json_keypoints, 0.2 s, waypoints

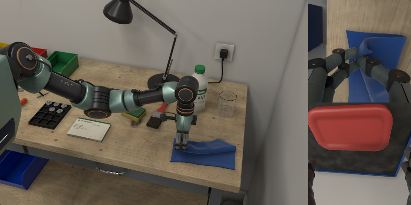R 655 -237 203, 34 -15 -93, 2 99 -15, 126, tips 0 -75 146, 12 74 147, -12 74 147. L 525 427 63, 0 -8 -100, -11 99 -8, 0, tips 0 5 145, 12 -10 145, -12 -6 148. Camera 639 -389 877, -21 77 -61, 96 27 1
{"right": {"points": [614.3, -219.9, 314.4, 653.3, -309.7, 213.6, 656.8, -165.2, 192.1], "thumb": [0.0, -74.9, 145.6], "index": [11.5, 73.6, 146.7], "middle": [-11.5, 73.6, 146.7]}, "left": {"points": [525.6, 436.1, 182.3, 524.0, 436.7, 61.9, 526.3, 416.9, 63.4], "thumb": [0.0, 5.2, 144.5], "index": [11.5, -10.1, 145.5], "middle": [-11.5, -5.8, 147.6]}}

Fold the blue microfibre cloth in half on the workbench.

{"right": {"points": [614.2, -219.7, 314.6, 653.2, -309.5, 213.8, 656.6, -165.1, 192.3]}, "left": {"points": [526.2, 428.3, 159.9, 524.5, 428.8, 39.5, 526.9, 409.1, 41.1], "thumb": [0.0, -7.0, 138.4], "index": [11.5, -2.6, 142.3], "middle": [-11.5, 7.9, 140.6]}}
